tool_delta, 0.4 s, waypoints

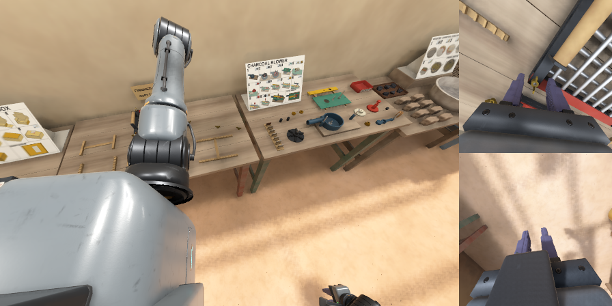R 404 836 -163, 0 100 0, 9 -1 -100, 24. L -301 729 584, 0 100 0, -80 1 -60, 44. Base. Head 85 58. Camera 1607, 0 85 53, 100 0 0

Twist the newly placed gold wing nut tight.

R500500500500500500500 L500500500499500409500 B500500500 E497500
